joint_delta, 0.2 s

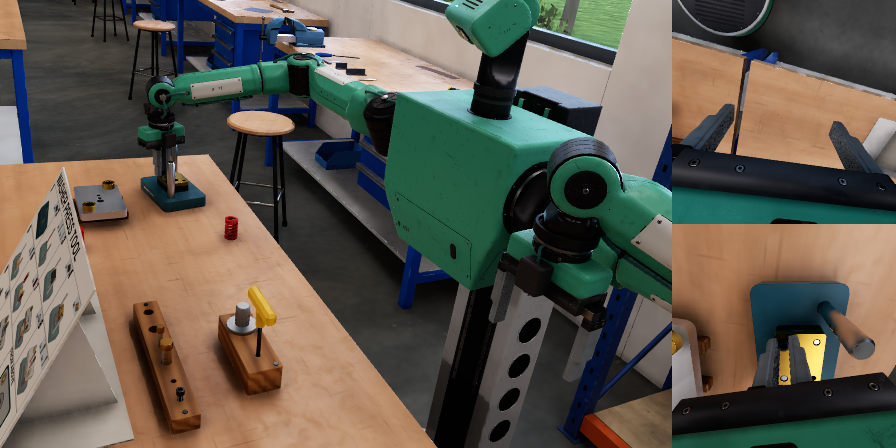R joints 62 93 -71 82 -87 81 64, 428 -738 948, 0 1 -100, -97 -26 0, 12. L joints 122 89 -88 131 -66 114 -133, 332 417 1172, 0 0 -100, 0 100 0, 110. Torso joints 649. Base. Camera 893 802 1592, -50 -75 -43, -85 51 11

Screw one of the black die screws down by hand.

R489499511497497501759488 L500500500500500500501500 B500500500
